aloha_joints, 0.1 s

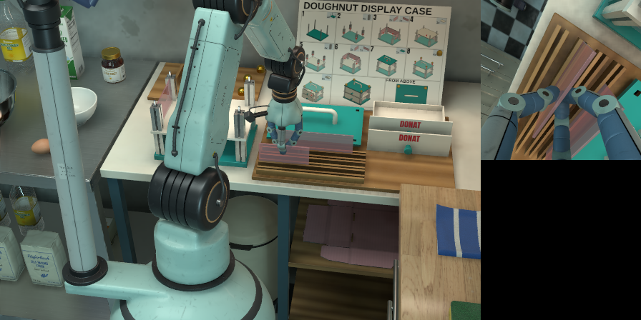R joints 18 20 116 4 37 -20, 397 -129 74, 0 0 -100, 100 -2 0, 0, tips 0 -10 146, 5 5 146, -6 5 145. Torso joints 280. Base. Camera -945 -283 1088, 77 15 -61, 17 -99 -3
[0.307, 0.348, 2.032, 0.075, 0.637, -0.350, 0.00, 0.000, -0.010, 0.146, 0.005, 0.005, 0.146, -0.006, 0.005, 0.145, 0.280, 0.000, 0.000, 0.000]

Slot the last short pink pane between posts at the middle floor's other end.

[0.307, 0.348, 2.030, 0.075, 0.639, -0.349, 0.20, 0.000, 0.016, 0.129, -0.023, -0.013, 0.119, 0.022, -0.013, 0.120, 0.280, 0.000, 0.000, 0.000]
